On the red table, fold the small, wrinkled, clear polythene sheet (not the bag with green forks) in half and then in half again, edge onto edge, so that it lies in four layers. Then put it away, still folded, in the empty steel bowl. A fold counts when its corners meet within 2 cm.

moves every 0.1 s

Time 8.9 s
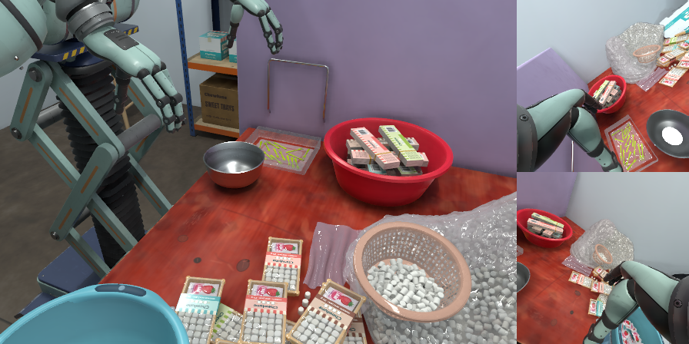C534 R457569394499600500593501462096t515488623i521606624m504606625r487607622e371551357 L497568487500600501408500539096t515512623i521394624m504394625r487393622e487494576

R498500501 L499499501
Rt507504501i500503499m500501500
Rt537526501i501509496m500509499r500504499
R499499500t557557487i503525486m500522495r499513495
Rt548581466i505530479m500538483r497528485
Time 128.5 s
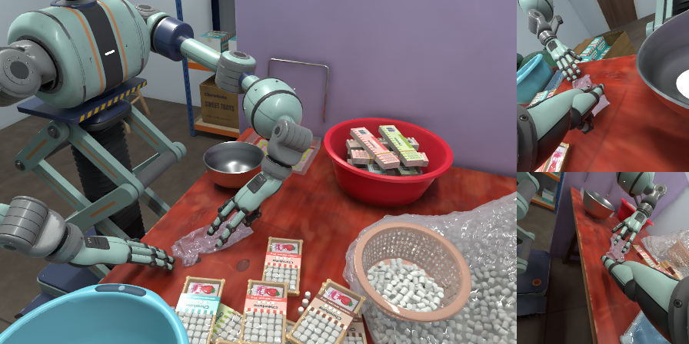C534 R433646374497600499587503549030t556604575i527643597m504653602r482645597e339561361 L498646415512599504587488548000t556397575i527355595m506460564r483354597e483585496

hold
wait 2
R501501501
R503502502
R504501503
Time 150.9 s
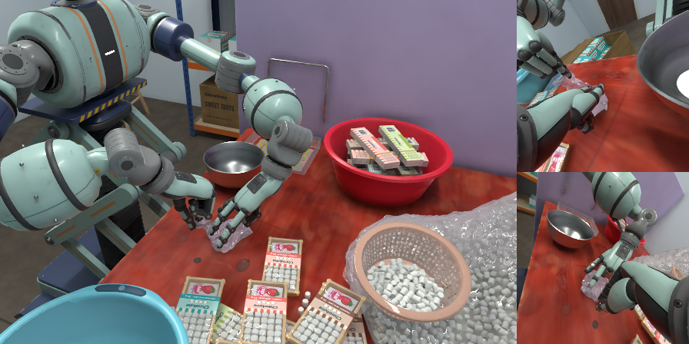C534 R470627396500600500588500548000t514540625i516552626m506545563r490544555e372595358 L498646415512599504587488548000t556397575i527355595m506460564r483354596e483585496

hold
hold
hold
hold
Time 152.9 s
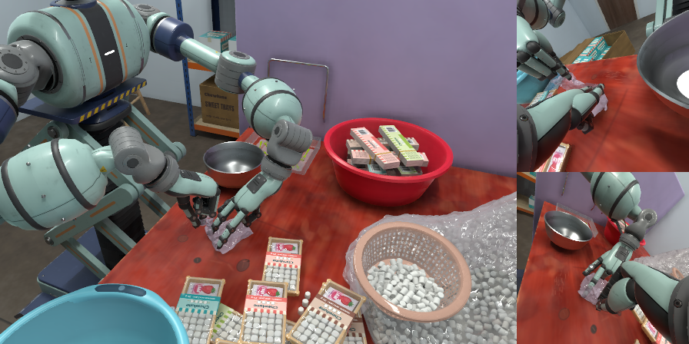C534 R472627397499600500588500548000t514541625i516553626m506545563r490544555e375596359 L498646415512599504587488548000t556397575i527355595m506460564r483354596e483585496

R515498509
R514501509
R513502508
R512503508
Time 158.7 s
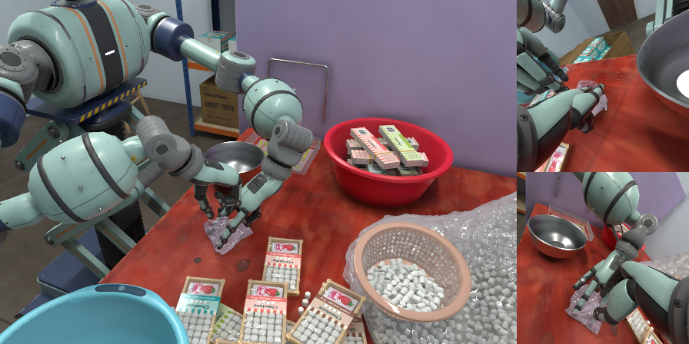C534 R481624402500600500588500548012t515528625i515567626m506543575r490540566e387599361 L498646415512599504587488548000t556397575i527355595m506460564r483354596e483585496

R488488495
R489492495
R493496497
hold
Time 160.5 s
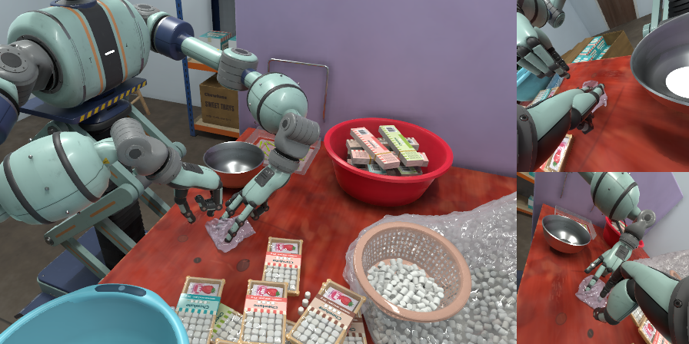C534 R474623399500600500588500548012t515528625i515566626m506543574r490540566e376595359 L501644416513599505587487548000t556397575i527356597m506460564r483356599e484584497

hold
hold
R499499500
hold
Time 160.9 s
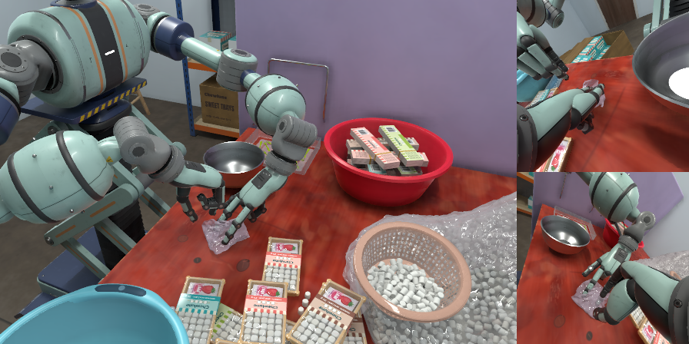C534 R474623399500600500588500548012t515528625i515566626m506543574r490540566e378595359 L501644416513599505587486548000t556397575i527356597m506460564r483356599e484584496

R495502498 L501496505
R482507491 L514486513499500501500
R475510487 L526475520
R482506491 L528469522
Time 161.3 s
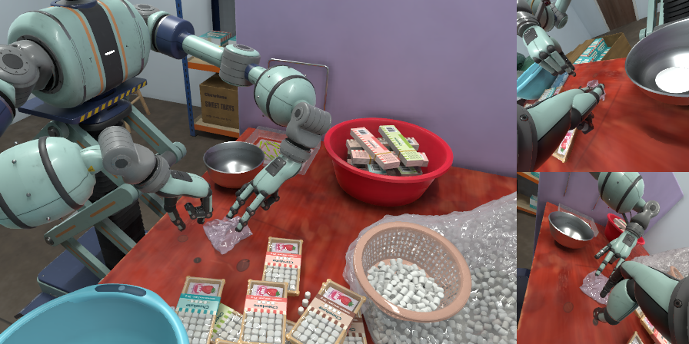C534 R467626395500600500588500548012t515528625i515566626m506543574r490540566e370593358 L510637421512599504587487548000t556397575i527356597m506460564r483356599e486581498

R493502497 L522471519
L511484513500500501500
L493502502500500499500
hold
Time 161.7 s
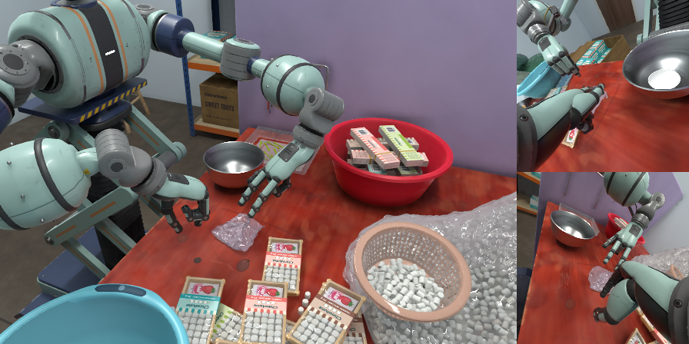C534 R467627394500600500588500548012t515528625i515566626m506543574r490540566e368592358 L513633423512599504587487548000t556397575i527356597m506460564r483356599e486578498

L491502503500500499500
hold
hold
L496499504
hold
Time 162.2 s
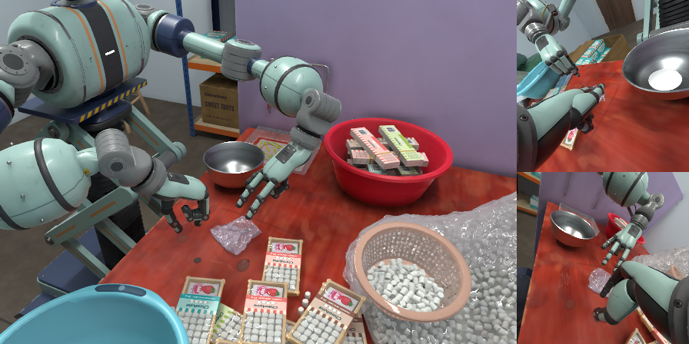C534 R467627394500600500588500548012t515528625i515566626m506543574r490540566e368592358 L513633423512599504587487548000t556397575i527356597m506460564r483356599e486578499

L498497505
L502494507500500501500
L502493508
hold
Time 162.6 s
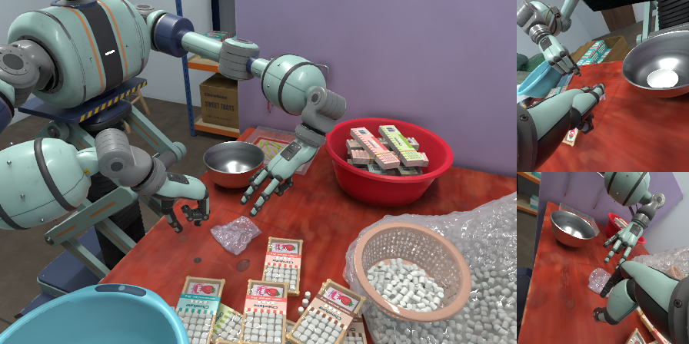C534 R467627394500600500588500548012t515528625i515566626m506543574r490540566e368592358 L515632424511599504587488548000t556397575i527356597m506460564r483356599e485577497

L495497506
R499499501
hold
hold
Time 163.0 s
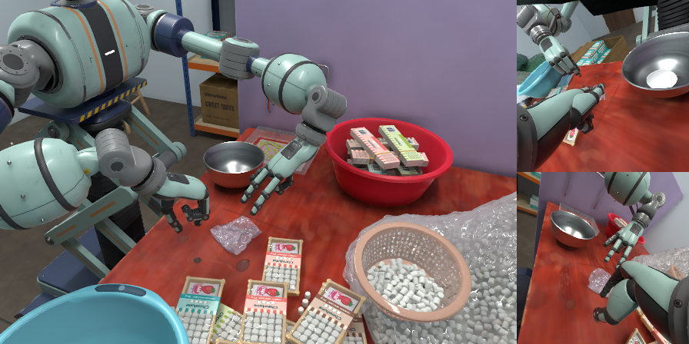C534 R467627395500600500588500548012t515528625i515566626m506543574r490540566e368592358 L516632424511599504587488548000t556397575i527356597m506460564r483356599e485577497

R511501492
R524503484
R530505482
R530505485
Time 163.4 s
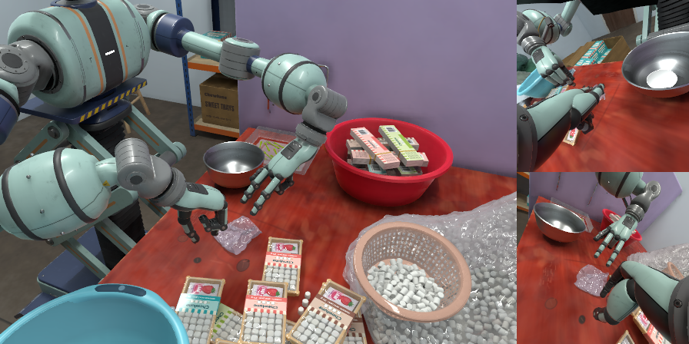C534 R477629388499600500588500548012t515528625i515566626m506543574r490540566e376596359 L516632424511599504587488548000t556397575i527356597m506460564r483356599e485577497

R529504489
R528504494
R529506497
R528506499
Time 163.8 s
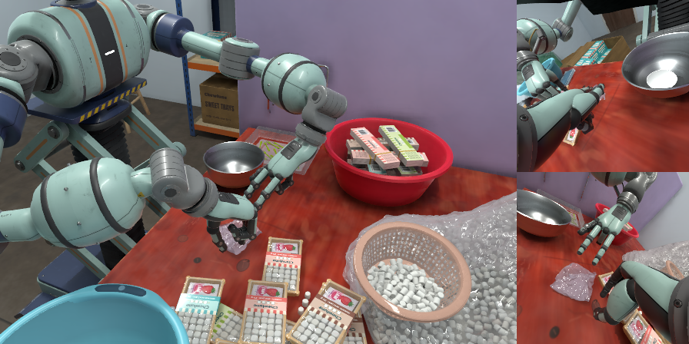C534 R490631386499600500588501548012t515528625i515566626m506543574r490540566e388599362 L516632424511599504587488548000t556397575i527356597m506460564r483356599e485577497

R516503500
R504500500
hold
R498499501500500499500
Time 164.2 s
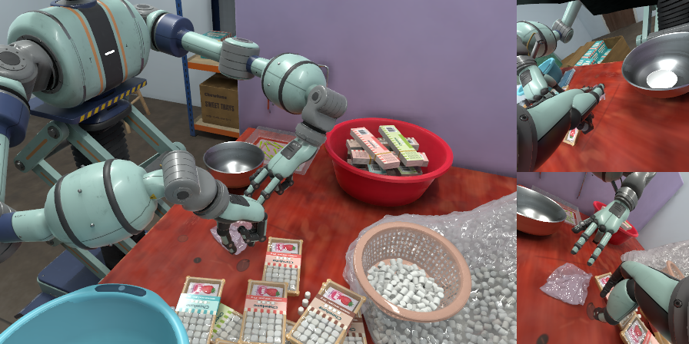C534 R493632386500600500588500548012t515528625i515566626m506543574r490540566e392600363 L516632424511599504587488548000t556397575i527356597m506460564r483356599e485577497

R498499501500501499500t500499500i500501500 L495500505
R495498505500506501500t500496500i500505500 L495502507
R491496510499512502500t500492500i500508500 L493505510
R489496513499514503500t500490500i500510500 L493506511
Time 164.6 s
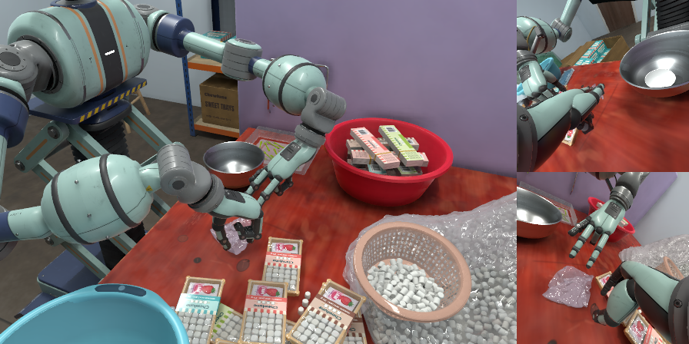C534 R491631388498600499593502538020t515522625i515572626m506543575r490540566e391600363 L515633426511599504587488548000t556397575i527356597m506460564r483356599e487578499

R488496514499514503500t500489500i500511500 L494507511
R489497513499514503500t500490500i500509500 L494507510
R489497513500515503500 L495507509500499499500
R489496513500515503500 L495506509
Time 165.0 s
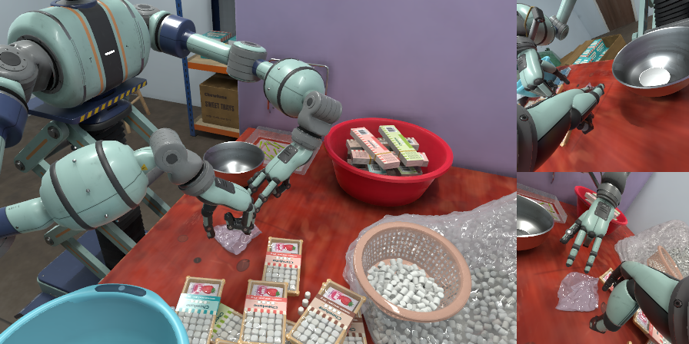C534 R486630394493600500598507517036t515511625i515582626m506543575r490540566e389600362 L514637428512599504587487548000t556397575i527356597m506460564r483356599e490581505

R490496513499514503500 L495506509
R491496513499514503500 L496506507
R492497513499514503500 L496506505
R493499514500514503500 L496507504
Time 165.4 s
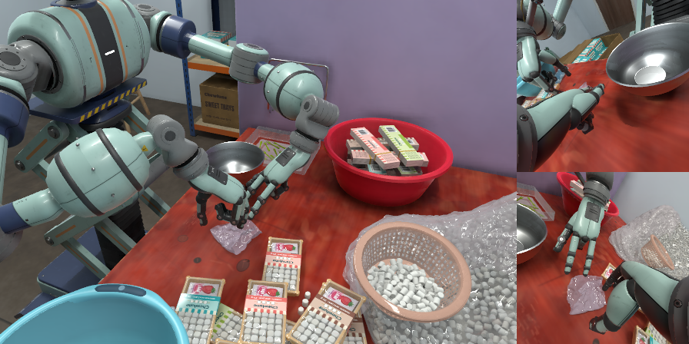C534 R483629399489599500599511496037t515511625i515582626m506543575r490540566e391600363 L514640430512599504587488548000t556397575i527356597m506460564r483356599e491584508

R494501514501514504500 L497507503
R495503513501514504500 L497506502
R497503512501514503500 L497505502
R498503512501514503500 L497506502
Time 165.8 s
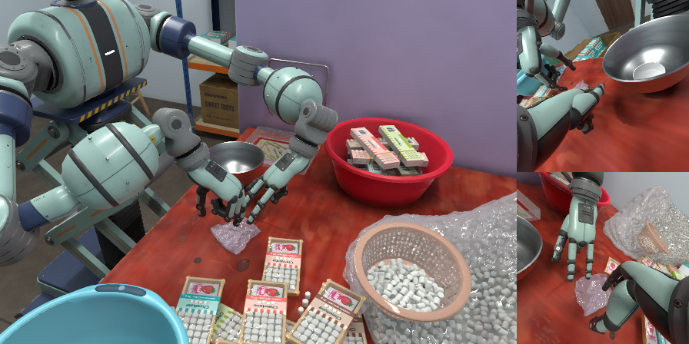C534 R481630405484599505595517475037t515511625i515582626m506543575r490540566e396603365 L513643430512599504587488548000t556397575i527356597m506460564r483356599e491585508

R498503513501514503500 L497505502
R497503513501514503500e518504509 L497503502
R497503512501514503500
R498503512501514503500
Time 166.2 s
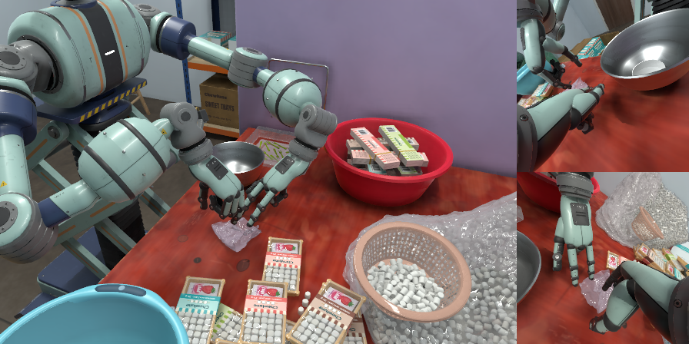C534 R480632410481598510587522456037t515511625i515582626m506543575r490540566e402604368 L513645430512599504587488548000t556397575i527356597m506460564r483356599e491586508

R498503511501513503500
R499502507500508502500
R499500503500503501500
hold
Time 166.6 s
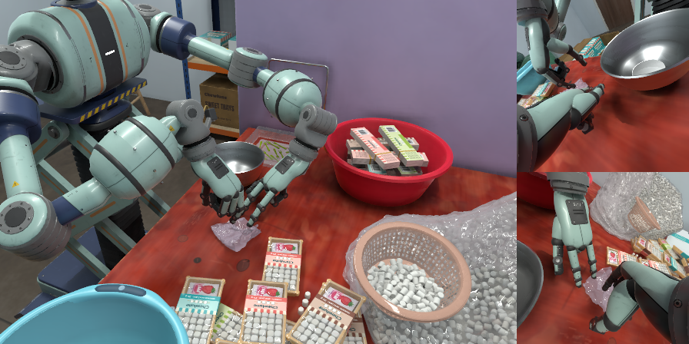C534 R480633413480597513582524448037t515511625i515582626m506543575r490540566e406606371 L513645430512599504587488548000t556397575i527356597m506460564r483356599e491586508

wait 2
L498500502
L498501502
L497501502
L497501502
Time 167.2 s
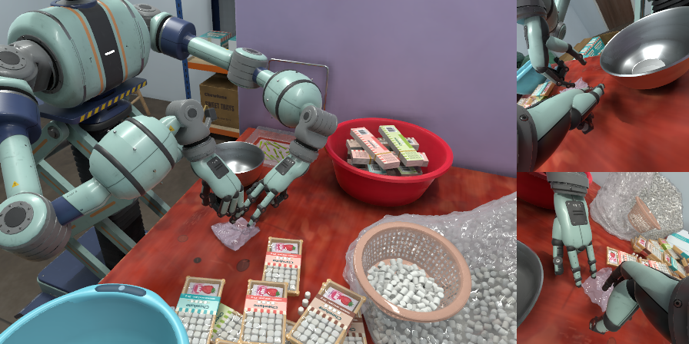C534 R480633412480597513582524448037t515511625i515582626m506543575r490540566e406606371 L514645430512599504587488548000t556397575i527356597m506460564r483356598e490587508

L497501502
L497501502
L497501502
hold
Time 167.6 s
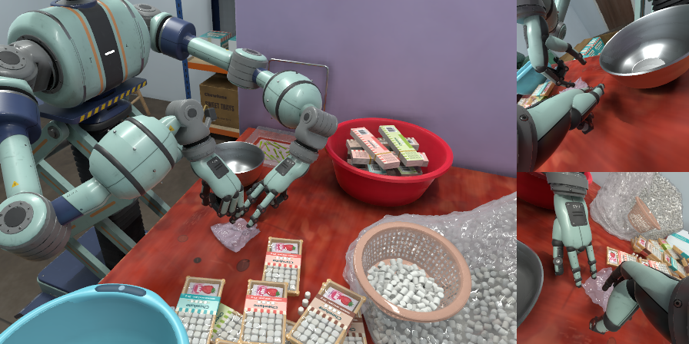C534 R480633413480597513582524448037t515511625i515582626m506543575r490540566e406606371 L514646430512599504587488548000t556397575i527356597m506460564r483355597e490587508

hold
R493497501e500494497
R486494502e496487492
R483492502e495484490
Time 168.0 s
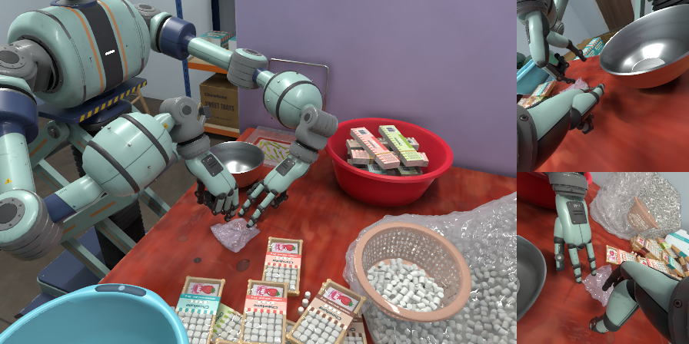C534 R477632413480597513582524448037t515511625i515582626m506543575r490540566e404603369 L514646430511599503587489548000t556397575i527356597m506460564r483355597e490587508

R484492502e496486492
R490495502e499491496
hold
hold
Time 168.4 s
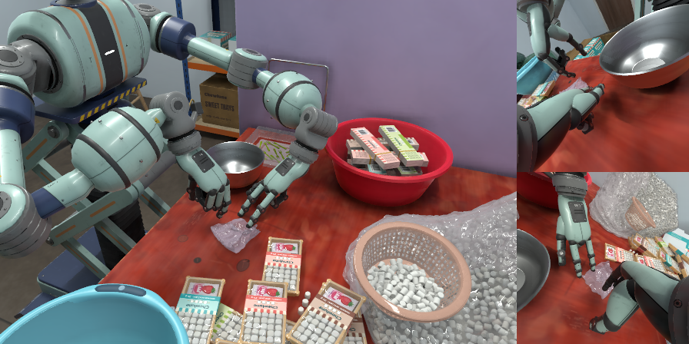C534 R473630413480597513582524448037t515511625i515582626m506543575r490540566e402599366 L514646430511599503587488548000t556397575i527356597m506460564r483355597e490587508

hold
Rt505502500i500504500m500500501
R499499500t530518498i501519498m499499515r500499507
Rt551542486i505538489m498529545r498508533
Rt547562468i508549477m498582543r495549553
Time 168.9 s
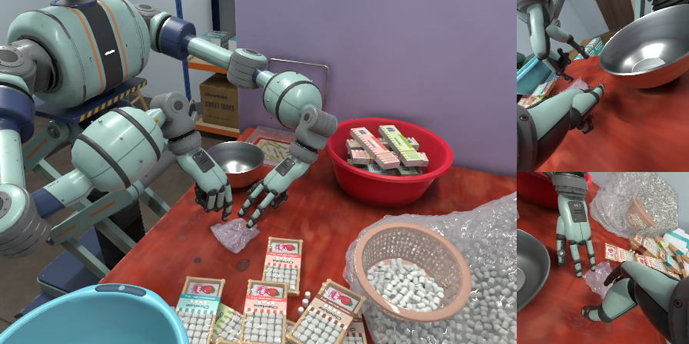C534 R473630413480597513582524448031t547528622i517603623m505546597r490539579e402599366 L513646430511599503587489548000t556397575i527356597m506460564r483355597e490587508

Rt517569456i509538476m499601511r492593530
Rt487555461i507520483m500572484r495589498
Rt487528479i504508491
Rt494506496i502502498m500505496
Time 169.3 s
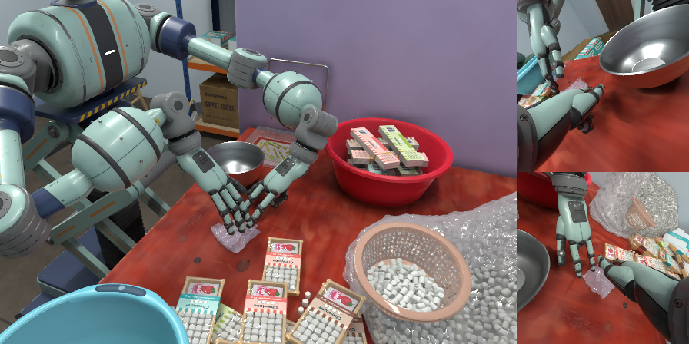C534 R473630413480597513582524448028t561601574i526642598m504646609r483637605e402599366 L513646430511599503587489548000t556397575i527356597m506460564r483355597e490587508

Rt499495507i501493508m500475515r501494505
Rt492488515i502485514m501421512r503446518
Rt482483517i502474519m501399471r506405492
Rt473483512m501428443r506415450
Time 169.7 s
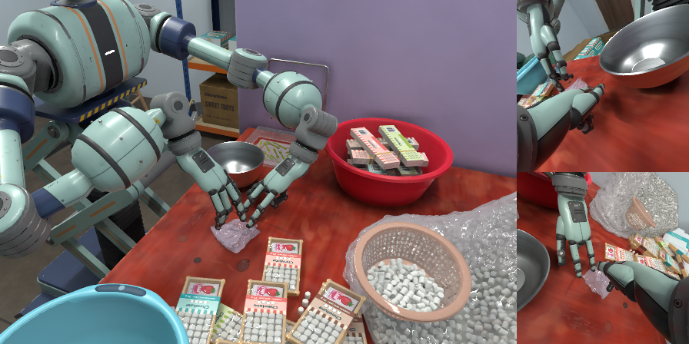C534 R473630413480597513582524448001t556593586i528631609m505587625r485602621e402599366 L513646430511599503587489548000t556397575i527356597m506460564r483355597e490587508

Rt481492504r503458444
Rt491496501i500492504
Rt499498500m500500493
Rt500497501m500501495r500501494
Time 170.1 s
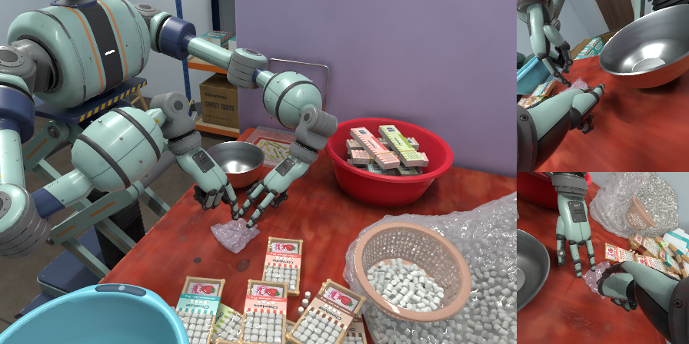C534 R473630413480597513582524448000t533581594i529611621m505539568r490537564e402599366 L513646430511599503587489548000t556397575i527356597m506460564r483355597e490587508

R498502501t500497500m500501496
R496507503m500501498
R495510503
R495511503
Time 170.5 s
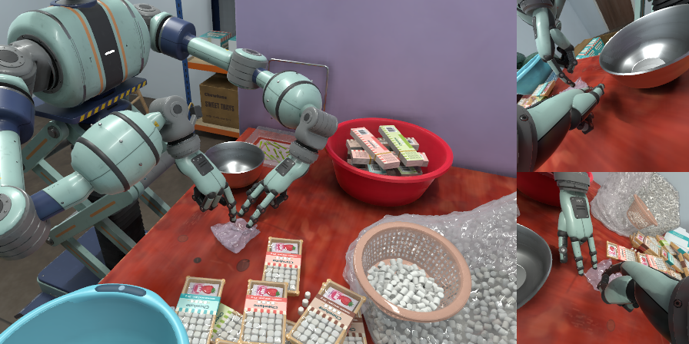C534 R472632414480597513582524448000t533578594i529610621m505540564r490538559e401600366 L513646430511599503587489548000t556397575i527356597m506460564r483355597e490587508

R496510502
R498508501
R499507501
R499507501
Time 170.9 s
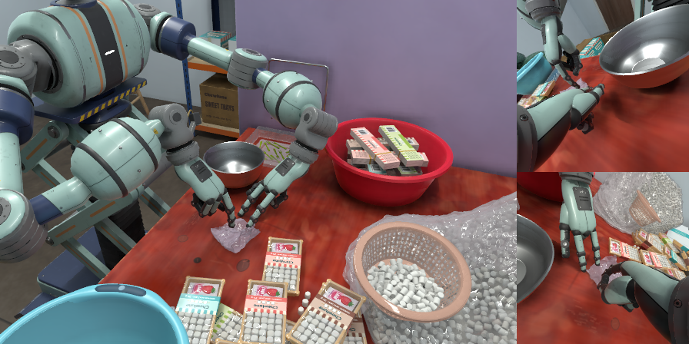C534 R471636414480597513582524448000t533578594i529610621m505540564r490538559e400602366 L513646430511599503587489548000t556397575i527356597m506460564r483355597e490587508

R499506501
hold
hold
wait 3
R500499501
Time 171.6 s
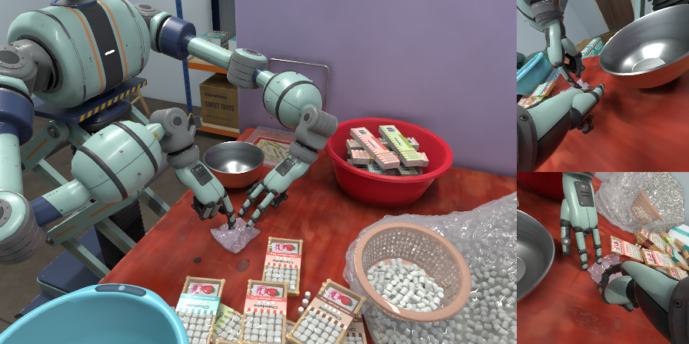C534 R471638415480597513582524448000t533578594i529610621m505540564r490538559e399603367 L513646430511599503587489548000t556397575i527356597m506460564r483355597e490587508

hold
hold
R499499500
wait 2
R500500500
R499499500 L497499502500500500500
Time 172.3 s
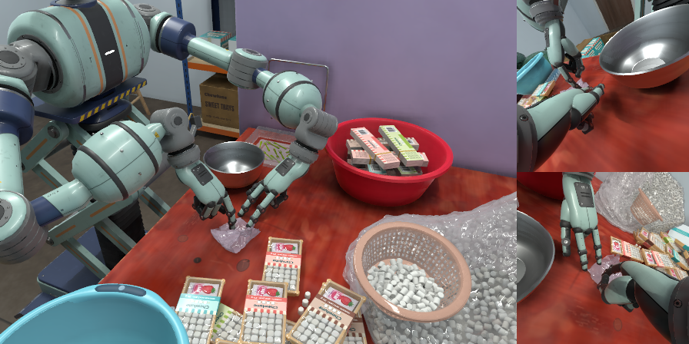C534 R472638415480597513582524448000t533578594i529610621m505540564r490538559e400603367 L513646430511599503587489548000t556397575i527356597m506460564r483355597e490587508

hold
hold
hold
hold
R501502502
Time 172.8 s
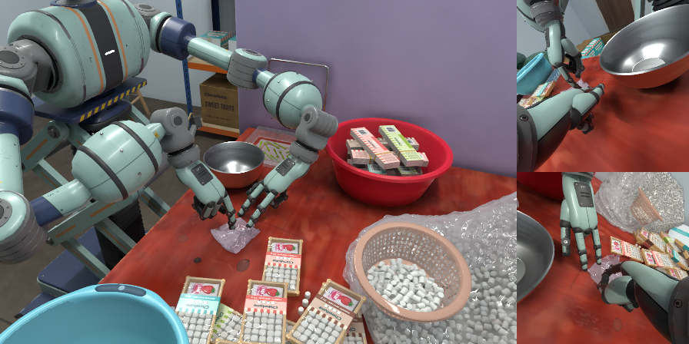C534 R472638415480597513582524448000t533578594i529610621m505540564r490538559e400603367 L513646430511599503587489548000t556397575i527356597m506460564r483355597e490587508

R503503504
R503502505
R502500506
R501500506
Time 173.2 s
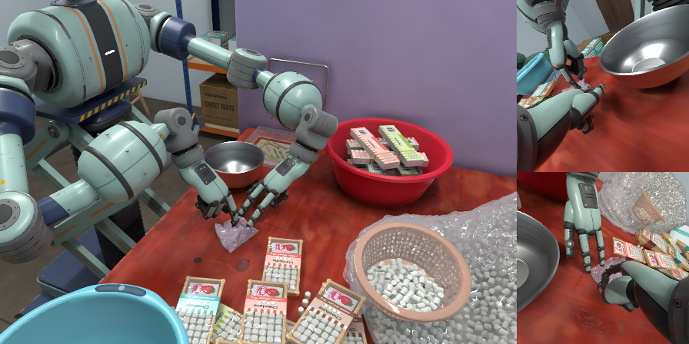C534 R473639417480597513582524448000t533578594i529610621m505540564r490538559e402604368 L513646430511599503587489548000t556397575i527356597m506460564r483355597e490587507

R501500506
R501500504
hold
Ri500499500
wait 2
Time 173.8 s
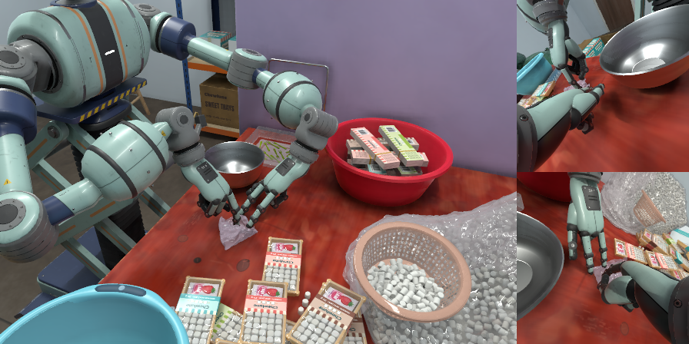C534 R474639418480597513582524448000t533578594i529610621m505540564r490538559e403604369 L513646430511599503587489548000t556397575i527356597m506460564r483355597e490587507

hold
R499496500
R499492500
R498490499
R497489497
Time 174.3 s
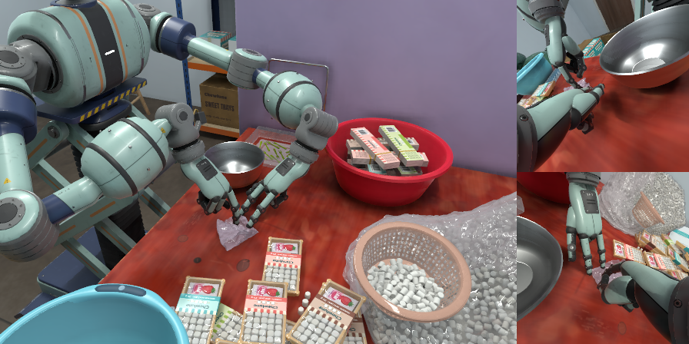C534 R474637418480597513582524448000t533578594i529609621m505540564r490538559e403603368 L513646430511599503587489548000t556397575i527356597m506460564r483355597e490587507

R495488492
R493487487
R492486484
R492487485
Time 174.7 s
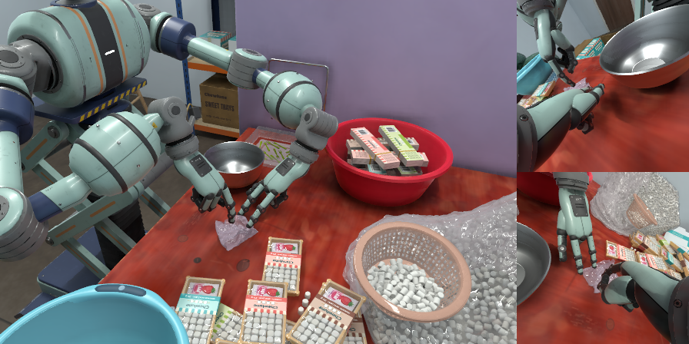C534 R471631412480597513582524448000t533578594i529609621m505540564r490538559e400600366 L513646430511599503587489548000t556397575i527356597m506460564r483355597e490587507

R495492490
hold
hold
hold
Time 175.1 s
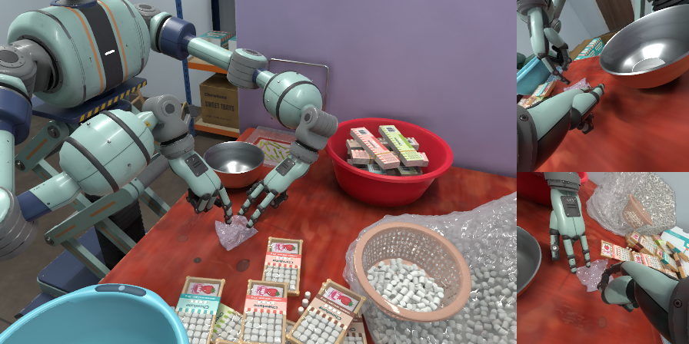C534 R470630410480597513582524448000t533578594i529609621m505540564r490538559e398598364 L513646430511599503587489548000t556397575i527356597m506460564r483355598e490587507

hold
Rt492490513i494509497
R499499501t489474523i495516492
Rt489475520i497515492
Rt492473515i500512493
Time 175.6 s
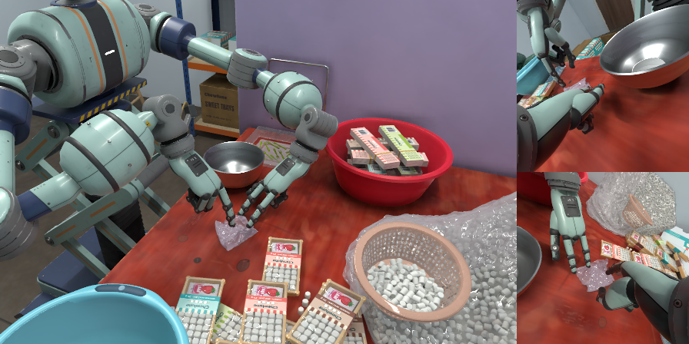C534 R470630410480597513582524448010t523557614i524624614m505540564r490538559e398598364 L513646430511599503587489548000t556397575i527356597m506460564r483355598e490587507

Rt495464512
Rt497460509
Rt497460503
Rt497467498
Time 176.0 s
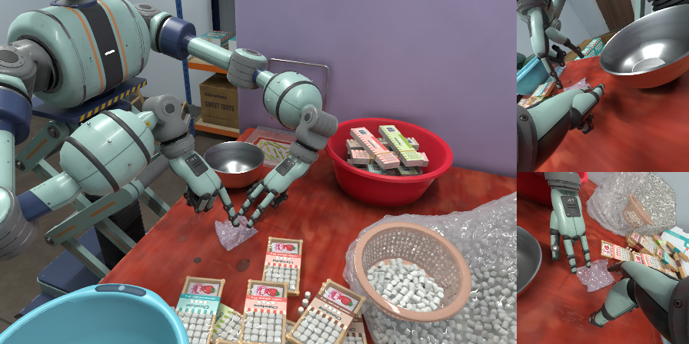C534 R470630410480597513582524448052t518518627i525630611m505540564r490538559e398598364 L513646430511599503587489548000t556397575i527356597m506460564r483355598e490587507

Rt498478497
Rt498486497
hold
hold
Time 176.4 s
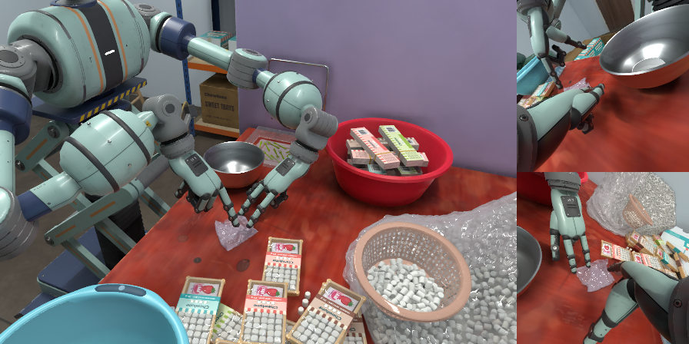C534 R470630410480597513582524448082t515488623i525630611m505540564r490538559e398598364 L513646430511599503587489548000t556397575i527356597m506460564r483355598e490587507

L498495503
L499491503
L499488503e496490491
L499486503e496488491
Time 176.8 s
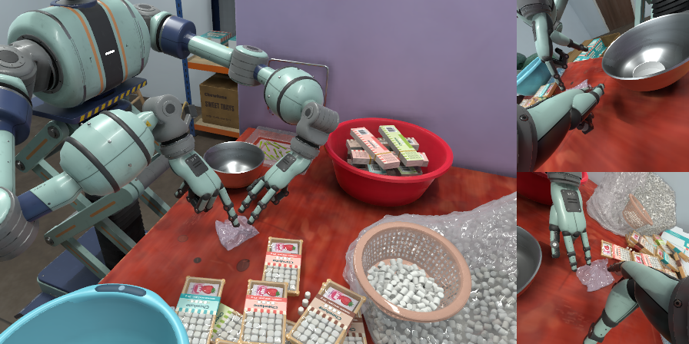C534 R470630410480597513582524448083t515487623i525630611m505540564r490538559e398598364 L514643431511599503587489548000t556397575i527356597m506460564r483356599e491585508

L497499502e493501488
hold
hold
hold
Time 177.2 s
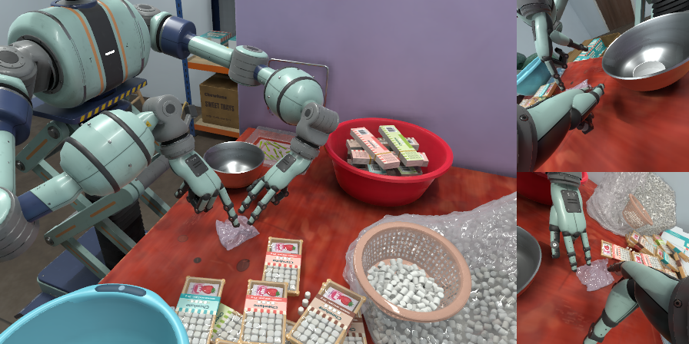C534 R470630410479597513582524448083t515487623i525630611m505540564r490538559e398599364 L514644430511599503587489548000t556397575i527356597m506460564r483356599e491585508

hold
L501482497499500499500
L505468491498501499500
L503474485498501498500
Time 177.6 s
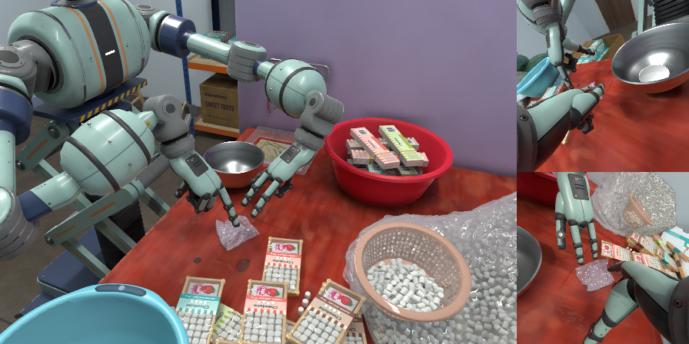C534 R470630410480597513582524448083t515487623i525630611m505540564r490538559e398599364 L516635427512599501587489548000t556397575i527356597m506460564r483356599e490581505

L499490486
L496498493
L494499501499500499500
hold
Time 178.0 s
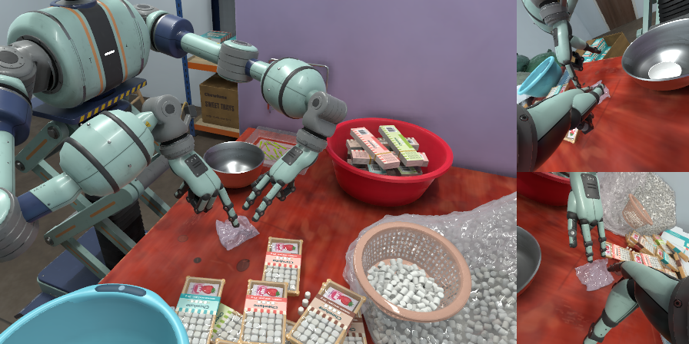C534 R470630410480597513582524448083t515487623i525630611m505540564r490538559e398599364 L517635422513599501587488548000t556397575i527356597m506460564r483356599e484578496

hold
L495498505
hold
hold
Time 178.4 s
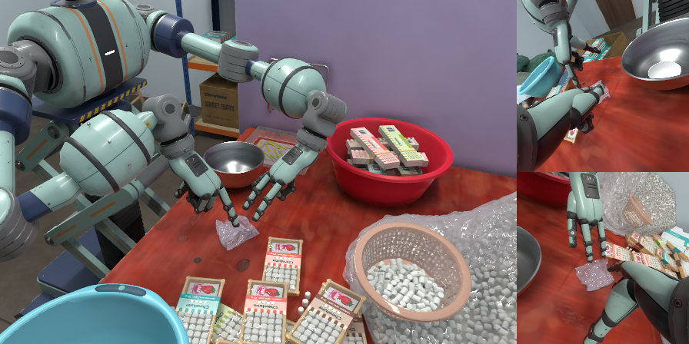C534 R470630410480597513582524448083t515487623i525630611m505540564r490538559e398599364 L517635422513599500587488548000t556397575i527356597m506460564r483356599e485578496

hold
hold
hold
L494500505
L494501506
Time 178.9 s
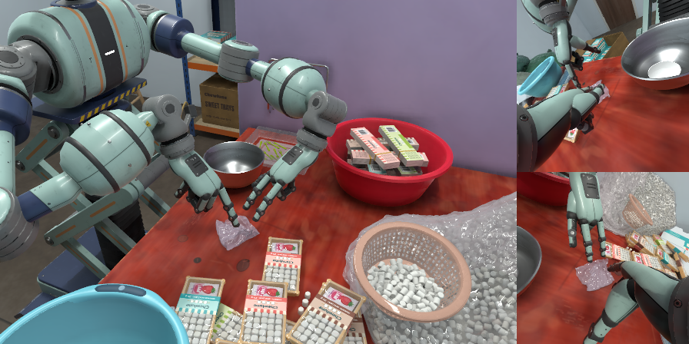C534 R470630410480597513582524448083t515487623i525630611m505540564r490538559e398599364 L517635422513599500587488548000t556397575i527356597m506460564r483356599e485578496

L493501506
hold
L494500505
L494500505
